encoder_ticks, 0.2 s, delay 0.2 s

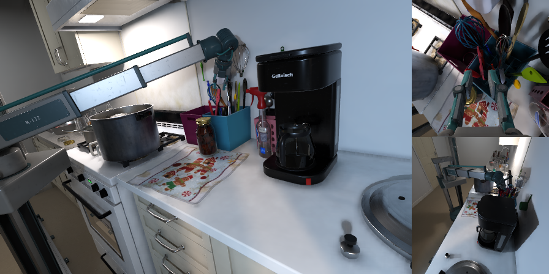R joints -10 102 217 215 42 -101 121, 875 304 310, -14 64 -75, 96 -10 -27, 29. Torso joints 715. Camera 774 -732 420, 0 95 -32, 99 -5 -15
1929,3213,217,215,2524,903,3421,29,715

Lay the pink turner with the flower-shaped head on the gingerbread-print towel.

1911,3190,217,215,2525,919,3403,29,715
